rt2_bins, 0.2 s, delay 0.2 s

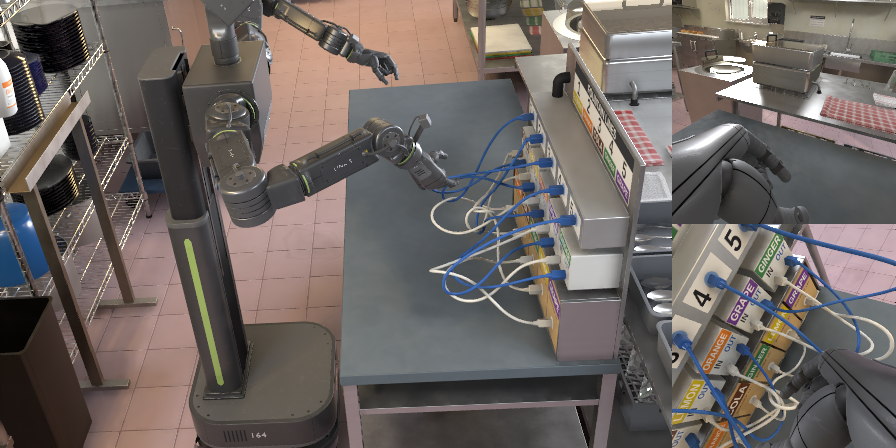R 556 -316 322, 53 77 -36, 37 -59 -72, 29, tips 12 11 104, 13 68 106, 6 37 62, -8 33 55, -18 33 50. L 446 364 243, 45 -54 -71, -76 -65 1, 15, tips 13 -20 104, 13 -59 105, 5 -36 63, -8 -34 55, -18 -33 50. Base. Camera 430 -1791 1178, -7 83 -55, 100 3 -9

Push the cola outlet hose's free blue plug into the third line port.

0 113 126 127 107 118 139 137 128 127 128 128 130 128 128 128 128 128 128 128 128 128 128 128 128 128 128 128 128 210 128 128 128 128 128 128 128 128 128 128 128 128 128 128 128 128 128 128
